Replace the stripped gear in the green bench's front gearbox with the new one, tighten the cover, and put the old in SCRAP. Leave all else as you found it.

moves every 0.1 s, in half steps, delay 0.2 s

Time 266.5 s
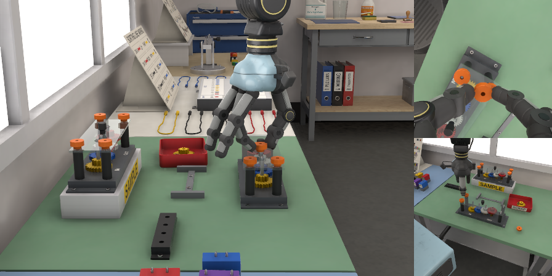C516 R525581534500600499410500457021t500477675i530603673m500521678r470597675e580412555

R494492604500452500500i500496502
R494494604500452500500i500496502
R495496606500452500500
R494498609502454499500
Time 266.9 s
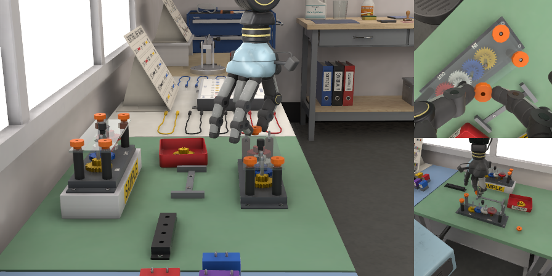C516 R524578557500600499433500426021t500477675i530597675m500521678r470594676e584412570

R494502609503458501500
R495502601501464502500
R495504590500470500500
R496506566500480500500
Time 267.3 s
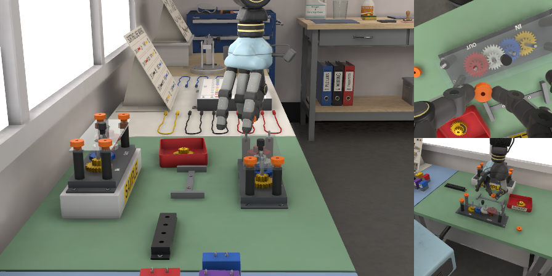C516 R523578579500600500460500408021t500477675i530595676m500521678r470594676e588414587

R496510539500490500500
R498506517503496501500
R501502506
hold
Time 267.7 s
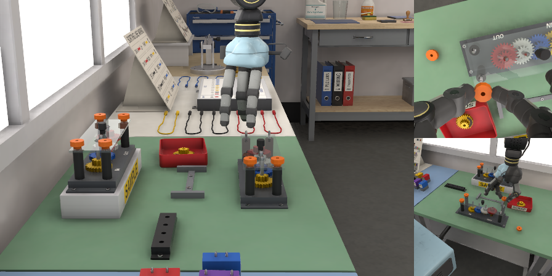C516 R522579592500600499472499404021t500477675i530595677m500521678r470594676e591417597

hold
R499518498
R499534498
R497538499
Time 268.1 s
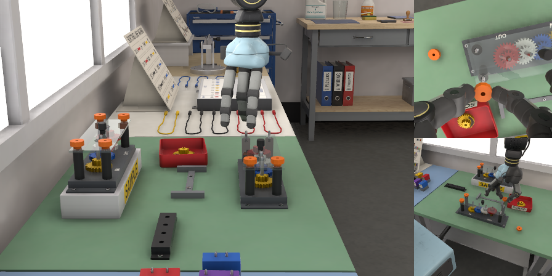C516 R522579592500600500472500404021t500477675i530595677m500521678r470594676e591417597

R498530501
R502524499
R502520499
R500512500
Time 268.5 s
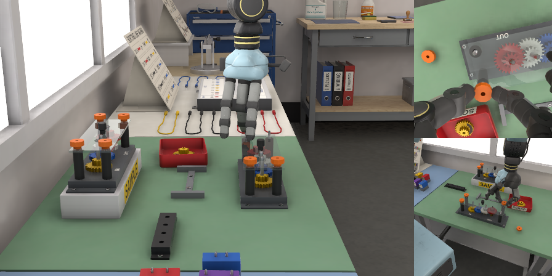C516 R522586592500600500472500404021t500477675i530595677m500521678r470594676e586421598

hold
hold
R502502499500544500500
R502502499500588500500
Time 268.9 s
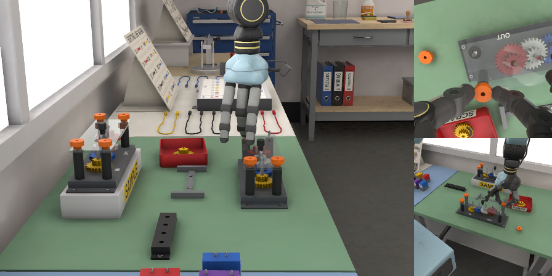C516 R522589592500600500472500404022t500477675i530595677m500521678r470594676e584423598

R500500500500610500500
R500500500500612500500
R500502500500612500500
R500502500500612500500
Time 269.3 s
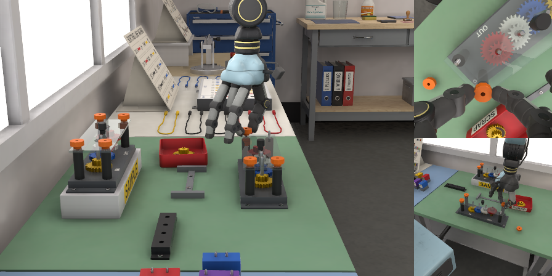C516 R521589592500600500423500436022t500477675i530595677m500521678r470594676e582421591

R500500500500610500500
R500502500500610500500
R500502500500610500500
R500502500499610498500
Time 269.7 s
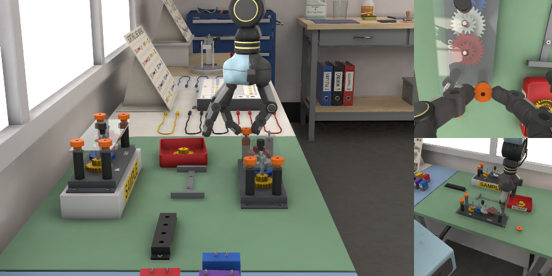C516 R521589592500600500401500512022t500477675i530595677m500521678r470594676e578419580

R501502502499610498500
R501502502502610499500
R501502502502610499500
R501502502500602500500
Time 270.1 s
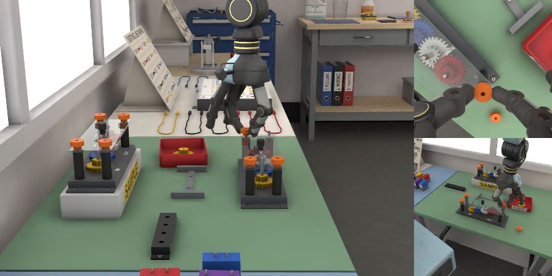C516 R521589592500600499439501580021t500476675i530595677m500521678r470594676e574419570

R501502502500566500500
hold
hold
hold
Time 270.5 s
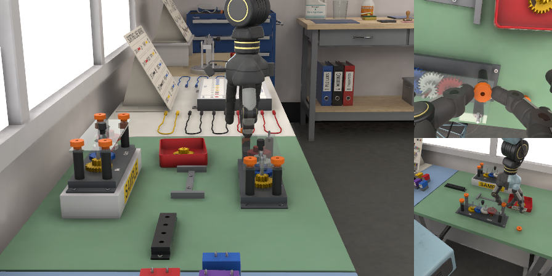C516 R521589592500600500495500600021t500476675i530595677m500521678r470594676e571420561

R497500504t500505498m500491497
R493500508t500501500m500499500
R484500516t500499500m500501500
R474500524
R470500533t500502499m500502500
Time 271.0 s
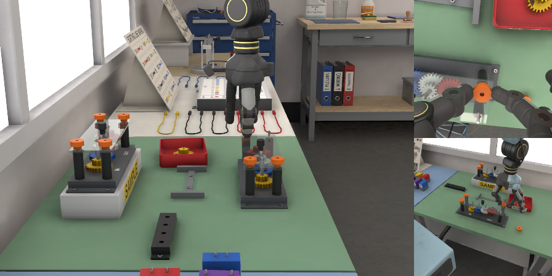C516 R521589592500600500495500600023t500474675i530595677m500521678r470594676e570420561

R476500539t500503499i500502499m500503500r500502499e491512525
R492500543t500502498m500505500
R511500544t500503498
R528500534
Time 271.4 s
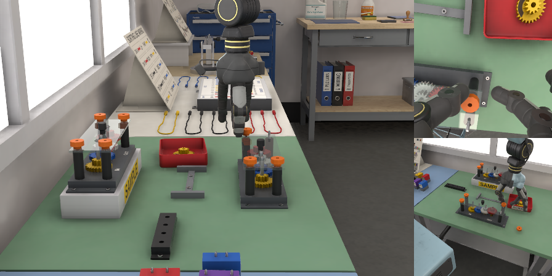C516 R516589597500600500495500600031t500468677i530595676m500522678r470594676e568422563

R539500524t500503499
R552498510
R550500495t500498501
R537500477t500497501i500504498m500501500r500504498
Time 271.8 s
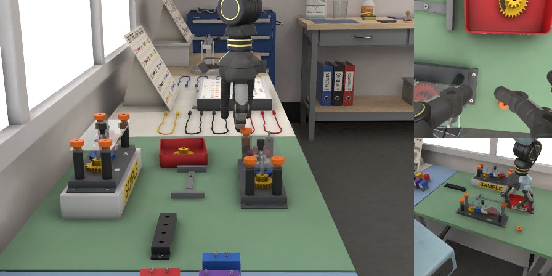C516 R519589605500600500496500600029t500474674i530596676m500526678r470596675e570422568

R521500463i500511494r500511495
R500500459t500498501i500517490r500518490
R483500461t500498501i500515491r500513492
R469500474t500497501r500509494
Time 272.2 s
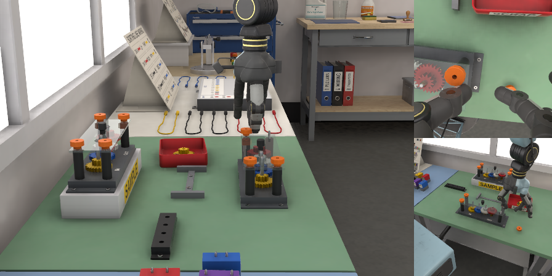C516 R527589601500600500494500600032t500472675i530600674m500527678r470600673e574419567

R459500484
R458500498r500502499
R461500508t500503500
R464500522t500505499
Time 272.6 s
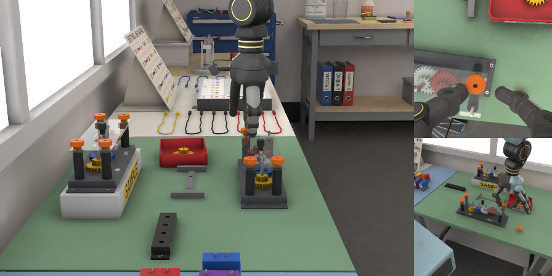C516 R523589594500600500494500600037t500467676i530615665m500527678r470614665e571420563

R472500532t500506499
R490500540t500507499
R510500543t500508498
R528500537t500508498
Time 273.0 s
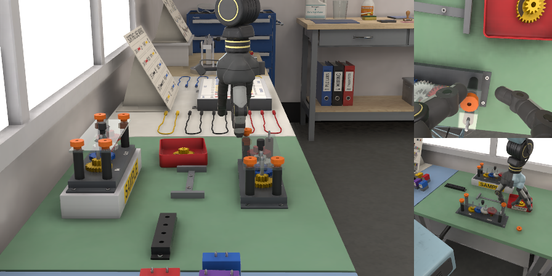C516 R516589597501600500494500600039t500466677i530615665m500527678r470615665e568422564

R541500528t500506499
R553500514
R549500498t500499501
R536500478t500496501i500503497r500503497
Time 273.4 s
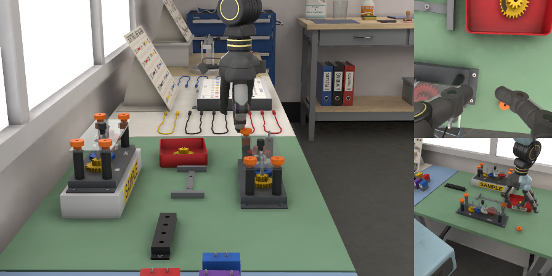C516 R519589604500600500495500600028t500476674i530615665m500527678r470615665e570422568

R523500464t500495501i500506495r500506495
R502498458i500507494m500501500r500508494
R483500461i500506495r500506495
R469500474t500497500
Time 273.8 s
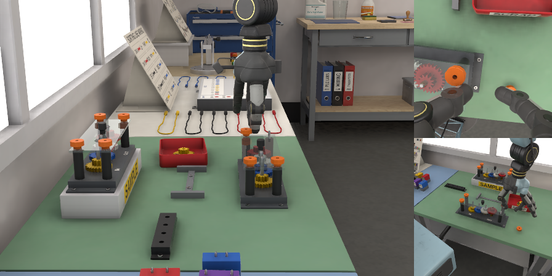C516 R527589601500600500494500600031t500473675i530617663m500527678r470617663e573419567

R460500486
R458500498
R462500510r500502498
R466500521t500504499r500502498
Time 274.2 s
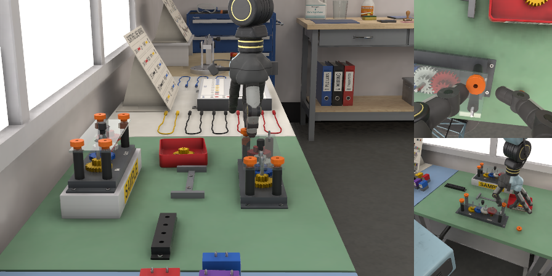C516 R523589594500600500494500600038t500467676i530623658m500528678r470619662e571420563

R475500533t500505499r500506495
R490500540t500506499
R508500543t500507499
R529500539t500508499
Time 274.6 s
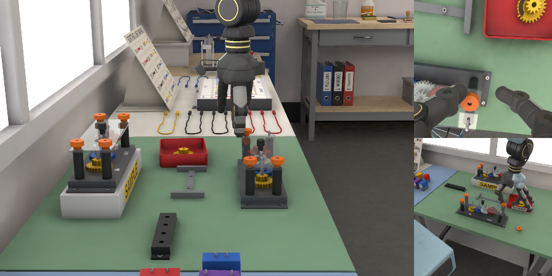C516 R516589597500600500494500600039t500466676i530623658m500528678r470617664e568422563

R543500531
R559500515t500505499
R552498498
R536502478t500497501
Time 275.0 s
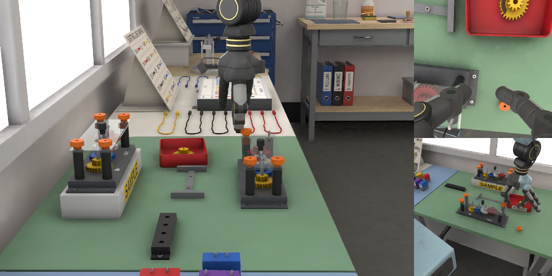C516 R519589604500600500495500600031t500474675i530623658m500528678r470623658e570422568

R521502463t500496501i500501499r500501499
R502500458t500496501
R483498461i500501499
R469500474t500496500r500502498
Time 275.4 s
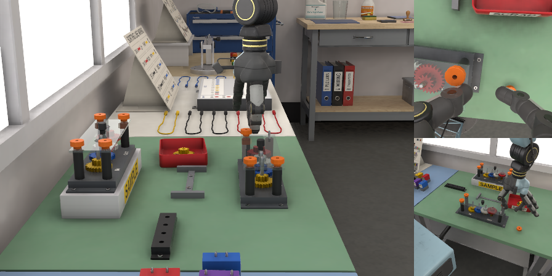C516 R527589602500600500494500600032t500473675i530623658m500528678r470624658e573419567

R460500486
R458500498t500499500
R461500508t500502500
R466500521t500503500
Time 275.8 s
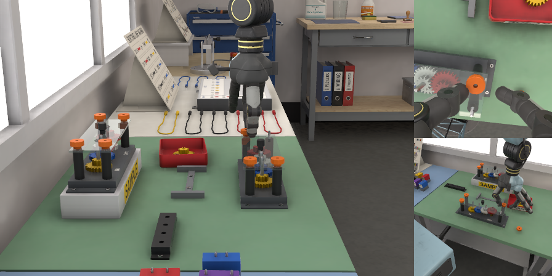C516 R523589594500600500493500600038t500467676i530624657m500528678r470623659e571420563

R475500533t500505499
R490500540t500505499
R508500543t500506499
R529500539t500507498
